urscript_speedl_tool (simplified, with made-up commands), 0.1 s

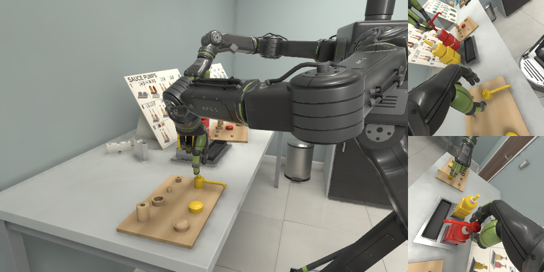R -15 175 1008, -2 100 0, -52 -2 -86, 17, tips 12 29 124, 26 62 125, 6 61 125, -10 43 56, -22 41 51. L -13 295 676, 0 100 0, -16 0 -99, 49, tips 15 -15 125, 23 -79 126, 6 -79 125, -10 -40 66, -21 -39 60. Base. Camera 372, 0 31 95, 100 0 0

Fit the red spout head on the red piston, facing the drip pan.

right: speedl(in_tool([0.000, 0.000, 0.000, 0.00, 0.00, 0.00]), a=5)
right: rq_move(227)
right: set_thumb([-0.014, -0.110, 0.020])
right: set_index([0.001, 0.060, 0.010])
right: set_middle([-0.003, 0.070, 0.020])
right: set_ring([0.000, 0.000, 0.000])
right: set_little([0.000, 0.000, 0.000])
left: speedl(in_tool([0.000, 0.000, 0.000, 0.00, 0.00, 0.00]), a=5)
left: rq_move(123)
left: set_thumb([0.000, 0.000, 0.000])
left: set_index([0.000, 0.000, 0.000])
left: set_middle([0.000, 0.000, 0.000])
left: set_ring([0.000, 0.000, 0.000])
left: set_little([0.000, 0.000, 0.000])
set_base([0.000, 0.000, 0.00])
